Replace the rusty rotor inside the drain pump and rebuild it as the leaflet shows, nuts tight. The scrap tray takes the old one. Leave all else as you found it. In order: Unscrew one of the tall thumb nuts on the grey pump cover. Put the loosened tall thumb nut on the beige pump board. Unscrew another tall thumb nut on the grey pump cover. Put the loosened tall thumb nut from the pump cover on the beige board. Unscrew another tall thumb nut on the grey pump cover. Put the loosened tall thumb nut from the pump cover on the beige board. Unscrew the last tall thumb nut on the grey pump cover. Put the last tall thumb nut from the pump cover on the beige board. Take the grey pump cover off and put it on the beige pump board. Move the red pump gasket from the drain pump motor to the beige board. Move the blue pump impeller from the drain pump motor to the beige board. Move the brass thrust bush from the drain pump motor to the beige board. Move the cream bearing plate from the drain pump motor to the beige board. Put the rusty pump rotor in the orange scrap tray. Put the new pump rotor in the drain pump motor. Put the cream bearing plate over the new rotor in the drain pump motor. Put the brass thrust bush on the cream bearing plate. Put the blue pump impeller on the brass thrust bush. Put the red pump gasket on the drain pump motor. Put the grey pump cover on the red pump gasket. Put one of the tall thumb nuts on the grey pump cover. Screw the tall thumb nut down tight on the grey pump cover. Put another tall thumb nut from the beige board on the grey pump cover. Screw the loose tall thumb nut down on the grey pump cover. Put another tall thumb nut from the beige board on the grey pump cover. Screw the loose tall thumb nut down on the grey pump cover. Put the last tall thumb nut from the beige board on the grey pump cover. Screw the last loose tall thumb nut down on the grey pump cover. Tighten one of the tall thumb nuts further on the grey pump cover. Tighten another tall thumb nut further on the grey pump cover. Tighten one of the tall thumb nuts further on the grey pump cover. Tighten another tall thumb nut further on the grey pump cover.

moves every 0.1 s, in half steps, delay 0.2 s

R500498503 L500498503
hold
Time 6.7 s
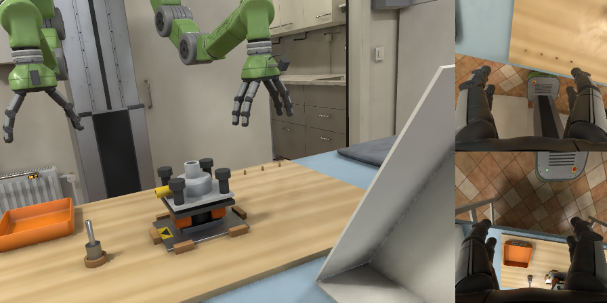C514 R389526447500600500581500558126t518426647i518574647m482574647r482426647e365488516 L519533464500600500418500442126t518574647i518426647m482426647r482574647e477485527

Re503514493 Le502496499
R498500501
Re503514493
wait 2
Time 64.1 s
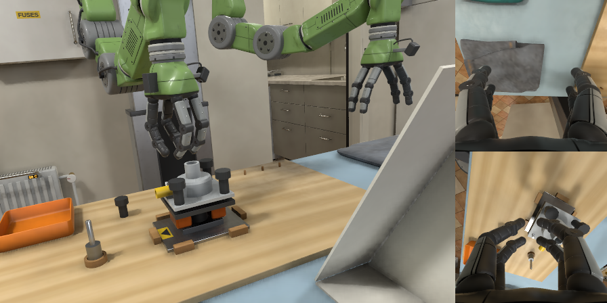C514 R476532399500600500564501423018t519483646i518517646m482517646r482482646e437497459 L591531459500600500408500460126t518574647i518426647m482426647r482574647e534487508

R530496498499580498500
R524506500499568498500
R517516500499554498500
R512524499499538498500
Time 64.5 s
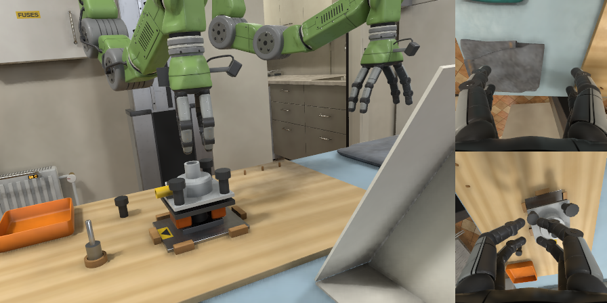C514 R484531398499600501508501400018t519483646i518517646m482517646r482482646e442497457 L591531459500600500408500460126t518574647i518426647m482426647r482574647e534487508

R504526499499520498500
R498524501
R497518502
R497514502500500500500
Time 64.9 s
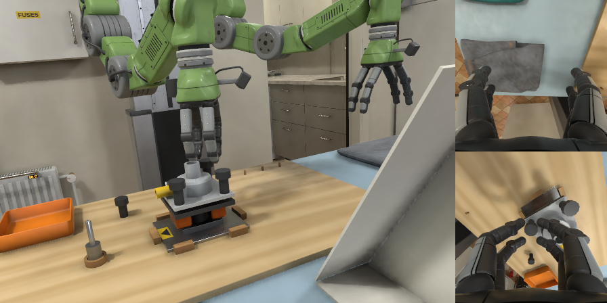C514 R486537398500600500490500401018t519483646i518517646m482517646r482482646e442501456 L591531459500600500408500460126t518574647i518426647m482426647r482574647e534487508

R497512502
R497508500
hold
hold
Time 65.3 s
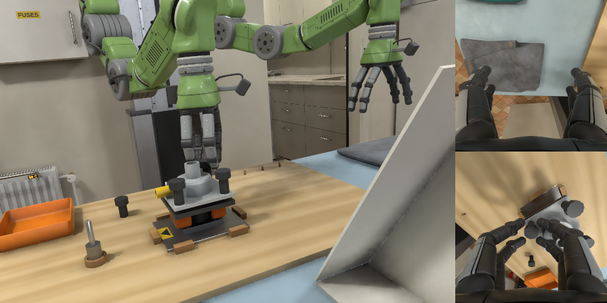C514 R485539398500600500489500401018t519483646i518517646m482516646r482482646e442502457 L590530460500600500408500460126t518574647i518426647m482426647r482574647e534487508

hold
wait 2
Rt500503500i500496500m500497500r500503500
Rt500504500i500495500m500496500r500504500
Rt500504500r500504500
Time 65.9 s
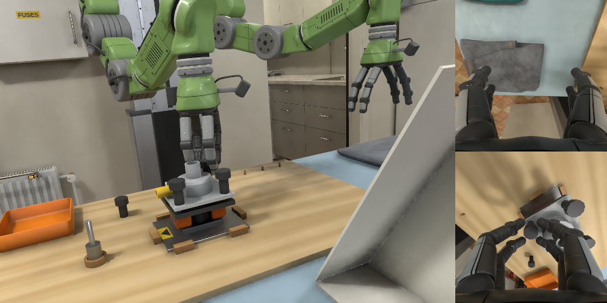C514 R485539398500600500489500401018t519483646i518517646m482516646r482483646e442502457 L590530459500600500408500460126t518574647i518426647m482426647r482574647e534487508

Rt500504500i500495500m500496500r500505500
Rt500504500i500495500m500496500r500505500
R498498501t500504500i500495500m500496500
Rt500504500i500495500m500496500r500505500
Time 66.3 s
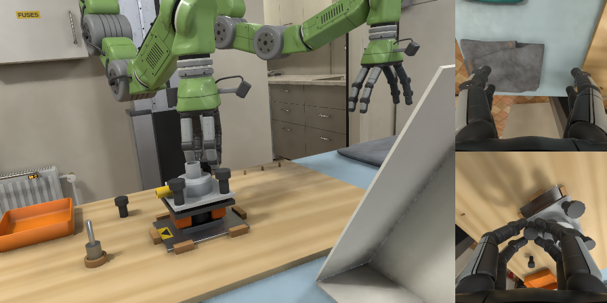C514 R485540398500600500489500401007t519488646i518512647m482512646r482487646e442502457 L591531459500600500408500460126t518574647i518426647m482426647r482574647e534487508

Rt500504500i500495500m500496500r500505500
Rt500504500m500496500r500505500
Rt500501500i500497499m500498499r500503499
R498498501500494500500t500512494i500481490m500482491r500518491
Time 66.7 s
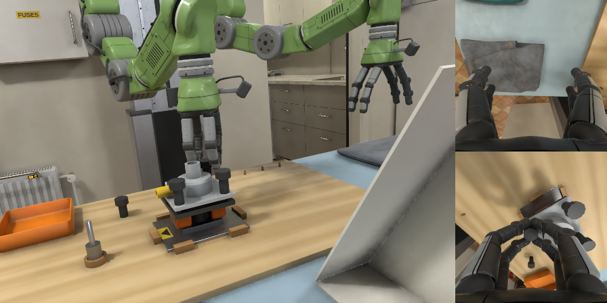C514 R485540398500600500490500401000t519493647i518507647m482508647r482492647e442502457 L591530459500600500408500460126t518574647i518426647m482426647r482574647e534487508

R501500502500474500500t500519489i500471483m500473484r500527484
R501500502500448500500t500518490i500473484m500475485r500525485
R500498503500418500500t500521488i500470480m500471482r500530481
R500498503499396498500t500524486i500466476m500468478r500534477
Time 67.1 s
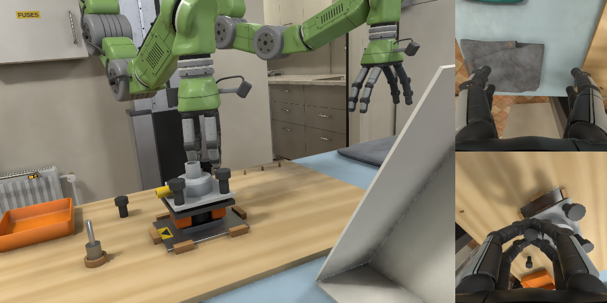C514 R486540397500600500504500400000t519494646i518504646m482505645r482494646e442502457 L591530459500600500408500460126t518574647i518426647m482426647r482574647e534487508

R500498503500388500500t500527482i500462471m500464473r500538472
R500498503500386500500t500530479i500458466m500461468r500542467
R500498503502384499500t499532476i500455460m500458463r500545461
R500498503500384500500t499532476m500457463
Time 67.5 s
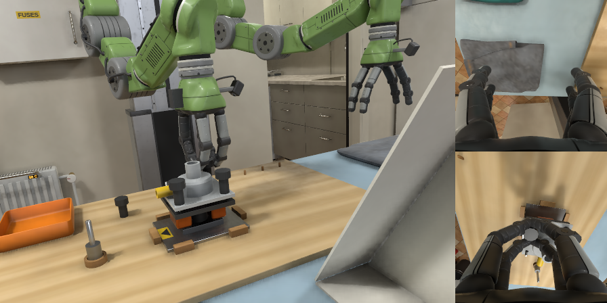C514 R486540398499600500573500431000t519495646i518504646m482504645r482495646e442500457 L590531459500600500408500460126t518574647i518426647m482426647r482574647e534487508

R500498503500386500500
R500498503500386500500
R500498503500386500500
R500498503500386500500
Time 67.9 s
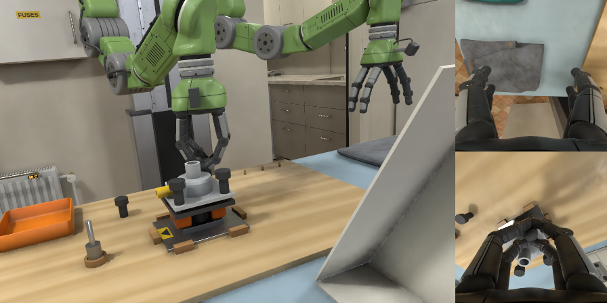C514 R485540398500600500599500512000t518496645i518505646m482503645r482495646e441498458 L590530459500600500408500460126t518574647i518426647m482426647r482574647e534487508

R500496500500386500500
R500496500500386500500
R500498500500384500500
R500498500499384498500
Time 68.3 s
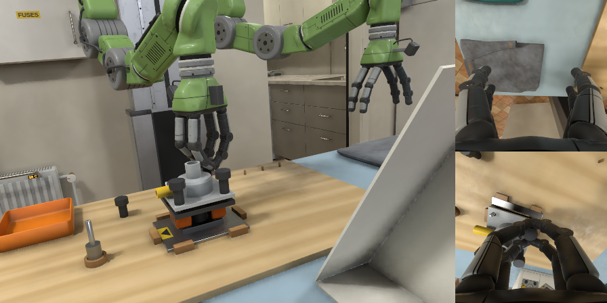C514 R485540398499600500555500584000t518496645i518505646m482503645r482495646e441495458 L590530459500600500408500460126t518574647i518426647m482426647r482574647e534487508

R500498500499386498500
R500498500500386500500
R501498502500386500500
R501498502500386500500
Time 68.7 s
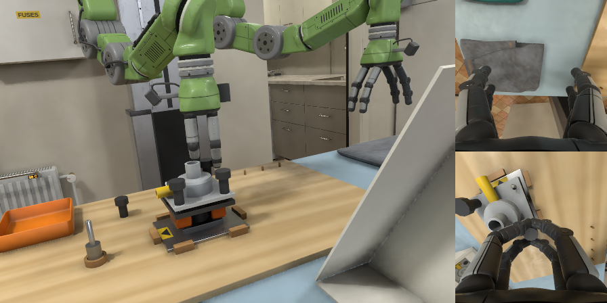C514 R485540398500600500461500592000t519496645i518505646m482503645r482495646e441492459 L590530459500600500408500460126t518574647i518426647m482426647r482574647e534487508

R501498502499386498500
R501498502499386498500
R501496502500384500500
R501498502500384500500
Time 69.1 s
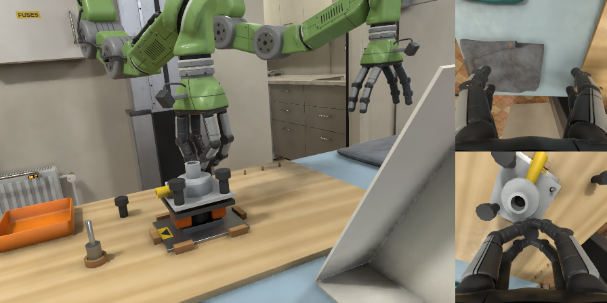C514 R485540398500600500408500540000t518496645i518505646m482504645r482495646e440488459 L590530459500600500408500460126t518574647i518426647m482426647r482574647e534487508

R501498502499386498500
R500498503500386500500
R498498501500386500500
R497498500500400500500
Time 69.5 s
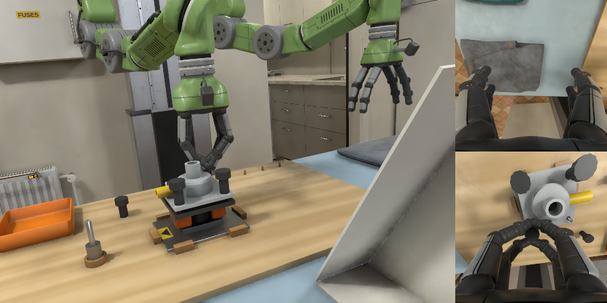C514 R486540398500600500411500455000t518496645i518505646m482503645r482495646e440485460 L591530459500600500408500460126t518574647i518426647m482426647r482574647e534487508

R496498501500444500500e500482500 Le502502499
R497498500499482498500
Rt500531477i500455461m500458464r500544462
Rt500530479i500456464m500460467r500543465
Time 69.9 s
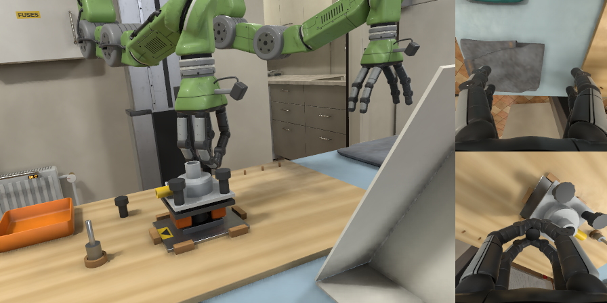C514 R486539398500600500450500413000t518496645i518505646m482503645r482495646e440482460 L591530459500600500408500460126t518574647i518426647m482426647r482574647e534487508

R499498498500504500500t500529480i500457465m500461468r500542466
R499498498500510500500t500519488i500469479m500472481r500530479
R499496498500528500500t500502498i500493495m500495496r500508495
R499492498500570500500t500492501i500508500m500509501r500493500
